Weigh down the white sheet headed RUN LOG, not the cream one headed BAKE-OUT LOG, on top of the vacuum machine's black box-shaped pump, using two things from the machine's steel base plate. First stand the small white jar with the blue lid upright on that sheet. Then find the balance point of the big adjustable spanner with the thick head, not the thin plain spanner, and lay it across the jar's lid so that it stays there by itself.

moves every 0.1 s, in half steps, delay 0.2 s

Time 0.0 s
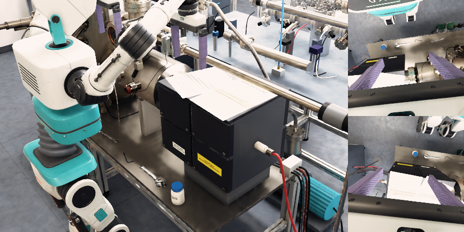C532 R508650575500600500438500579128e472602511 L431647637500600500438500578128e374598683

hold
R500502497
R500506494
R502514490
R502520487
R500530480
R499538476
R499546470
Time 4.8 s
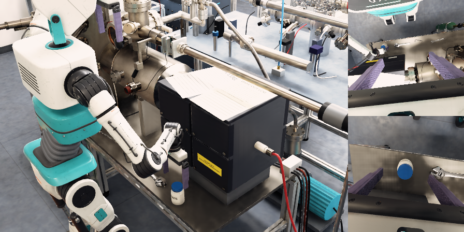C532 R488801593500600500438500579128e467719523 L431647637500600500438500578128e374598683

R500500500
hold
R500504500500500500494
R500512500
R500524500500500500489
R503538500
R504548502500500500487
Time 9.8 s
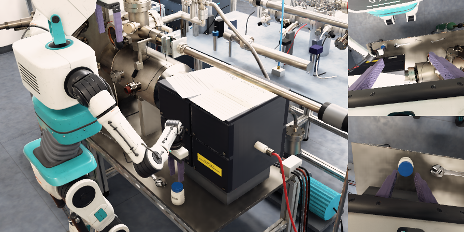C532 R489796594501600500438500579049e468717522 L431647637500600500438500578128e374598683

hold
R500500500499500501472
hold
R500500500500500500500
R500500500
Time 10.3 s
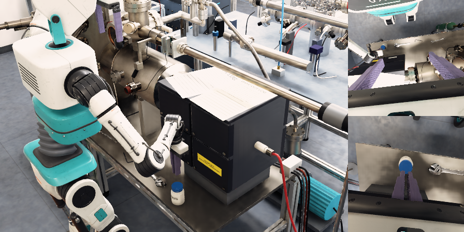C532 R490791594500600500438500579008e469717522 L431647637500600500438500578128e374598683

R500500500500500500540
R499504499500500500540
R499506499500500500540
R499510499500500500540
R500514500500500500540
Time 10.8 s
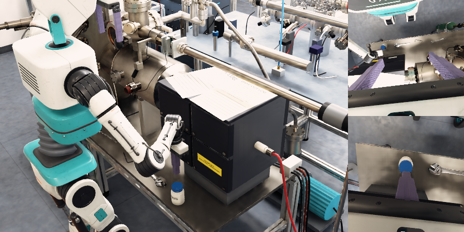C532 R489792594500600500438500579000e469717522 L431647637500600500438500578128e374598683

R501518501500500500540
R503522500500500500540
R503528500501500499539
R501532499
R501536499500500500500
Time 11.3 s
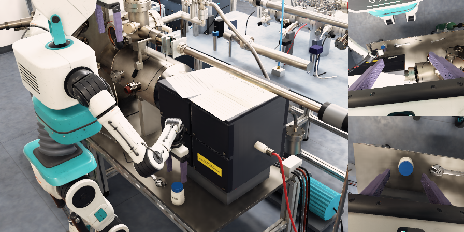C532 R490797594500600500438500579098e469717522 L431647637500600500438500578128e374598683

R501540499
R499544499
R494550500
R496554501
R498556504
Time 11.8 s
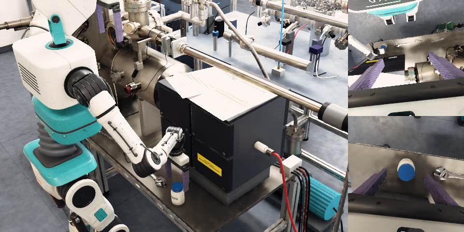C532 R490808593500600500438500579108e466720525 L431647637500600500438500578128e374598683

R501554501
R503550500
R503546500
R501540499
R501530499
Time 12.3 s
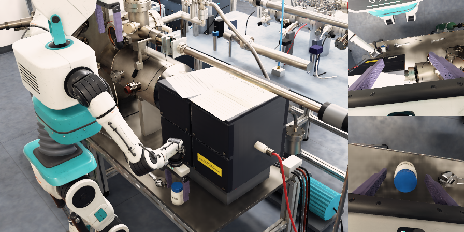C532 R489823594500600500438500579108e463723531 L431647637500600500438500578128e374598683

R501520499
R499512501
R499506501
hold
hold
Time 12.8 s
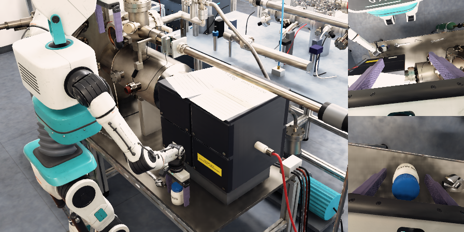C532 R490829594500600500438500579108e462724534 L431647637500600500438500578128e374598683

R500500500500500500460
R500500500500500500460
R500500500500500500460
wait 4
R500500500500500500460
R500500500500500500460
R500500500500500500460
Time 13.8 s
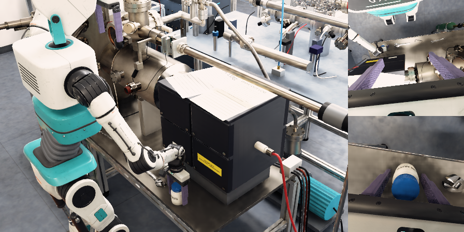C532 R490829594500600500438500579074e461724535 L431647637500600500438500578128e374598683

R500500500500500500460
R500500500500500500460
R500500500500500500490
R500500500500500500490
R500500500500500500490
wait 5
R500498500
R500496500
R499492499
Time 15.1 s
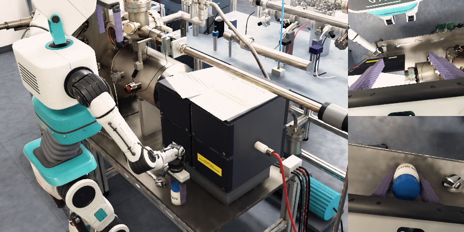C532 R490829594500600500438500579059e461724535 L431647637500600500438500578128e374598683

R499490499
R499488499
R500486500
R501486501
R501488501
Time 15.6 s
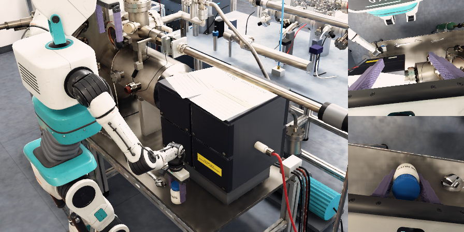C532 R489827593500600500438500579059e462724533 L431647637500600500438500578128e374598683

R500492500
R500496500
R500498500
hold
hold
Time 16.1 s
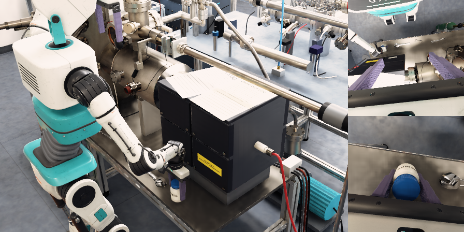C532 R489824593500600500438500579059e462724532 L431647637500600500438500578128e374598683

hold
R500498500
R499494499
R497490500
R497488500
R497482500
R499476499
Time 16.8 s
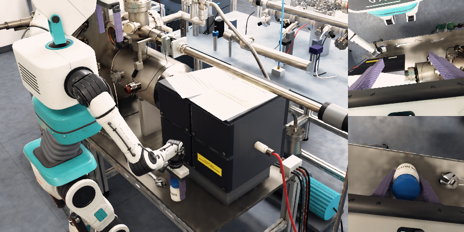C532 R489823594500600500438500579059e462723531 L431647637500600500438500578128e374598683

R500470500
R500466500
R500462500
R501460499
R500456500
